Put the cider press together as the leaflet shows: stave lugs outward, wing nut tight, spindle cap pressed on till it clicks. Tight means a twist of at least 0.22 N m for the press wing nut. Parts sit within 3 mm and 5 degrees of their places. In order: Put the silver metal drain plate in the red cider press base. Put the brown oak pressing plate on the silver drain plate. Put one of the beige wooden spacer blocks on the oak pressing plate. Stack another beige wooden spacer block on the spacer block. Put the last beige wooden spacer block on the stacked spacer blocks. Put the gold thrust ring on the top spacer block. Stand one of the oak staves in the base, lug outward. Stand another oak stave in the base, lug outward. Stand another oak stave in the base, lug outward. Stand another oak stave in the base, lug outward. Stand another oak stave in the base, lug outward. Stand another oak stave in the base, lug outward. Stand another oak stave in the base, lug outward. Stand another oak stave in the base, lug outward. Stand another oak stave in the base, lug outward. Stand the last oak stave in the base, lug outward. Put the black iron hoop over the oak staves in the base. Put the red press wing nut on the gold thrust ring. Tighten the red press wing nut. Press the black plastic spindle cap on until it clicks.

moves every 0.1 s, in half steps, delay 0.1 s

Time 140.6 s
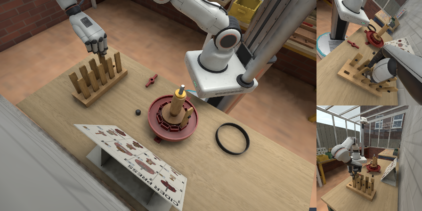C557 R435644421499600502582502442000t521554676i523581678m509564590r486559580l469559572e509571430

R515414483510484506500
R522404474517478507500
R529398466520472509500
R536402463519470511500
R539412460516468509500
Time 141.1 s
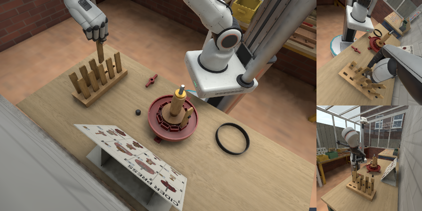C557 R439619415489599513590515460000t521554676i523581678m509564589r486561580l469559572e517558423

R543420458514466508500
R547432455512466507500
R551442451509464505500
R553456450505464503500
R555466449504462500500
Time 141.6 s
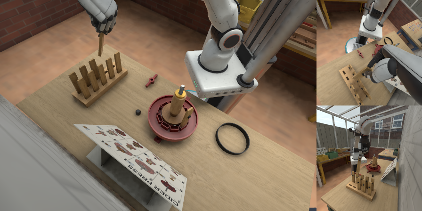C557 R451600403475596516596526492000t521554676i523581678m509564589r486561580l469559572e533542414

R559474446501462498500
R562482446500462496500
R562488446501464494500
R563494444501464494500
R565498443500462493500
